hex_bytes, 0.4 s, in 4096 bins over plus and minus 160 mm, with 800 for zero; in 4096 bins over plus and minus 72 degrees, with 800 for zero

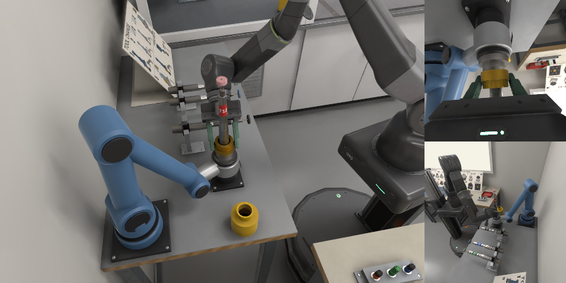R -1 597 517, 7 58 -81, 100 -1 8, 58. Camera 758, -4 75 67, 100 6 0

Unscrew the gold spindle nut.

8078047F17F28007F65DA
